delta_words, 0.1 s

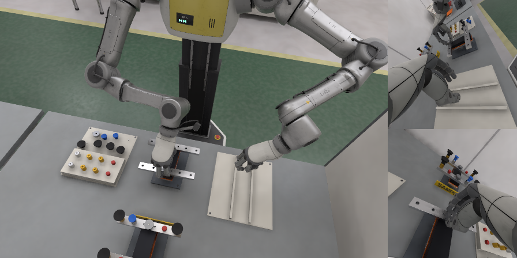R -57 759 382, 0 100 0, -34 0 -94, 20, tips 15 32 134, 27 65 135, 7 71 136, -11 46 60. L 240 726 388, 0 100 0, 98 0 18, 40, tips 14 -23 134, 26 -79 135, 7 -79 135, -11 -43 71. Base. Camera 860, 4 80 60, 100 -5 0

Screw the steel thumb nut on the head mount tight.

R left 1 down 1 away 1 tipaway 0 open 1t500499500i500501500m500501500r500500500 L right 0t500500500i500500500m500500500r500500500 B500500500
